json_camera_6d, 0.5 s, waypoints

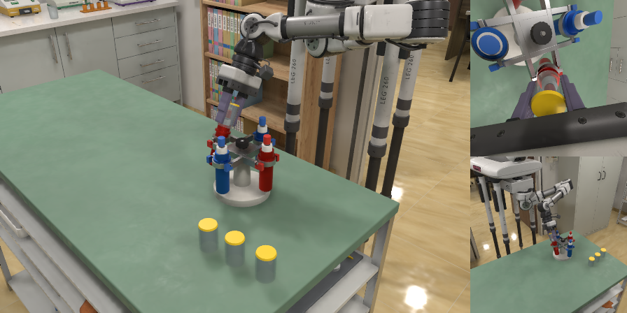R -21 -90 1050, -32 94 13, -60 -9 -80, 38. Base. Camera 608, 0 -87 -50
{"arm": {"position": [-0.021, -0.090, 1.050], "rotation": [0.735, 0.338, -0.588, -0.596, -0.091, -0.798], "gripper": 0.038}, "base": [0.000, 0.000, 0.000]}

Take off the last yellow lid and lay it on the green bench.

{"arm": {"position": [-0.019, -0.093, 1.051], "rotation": [0.735, 0.336, -0.589, -0.595, -0.097, -0.798], "gripper": 0.028}, "base": [0.000, 0.000, 0.000]}
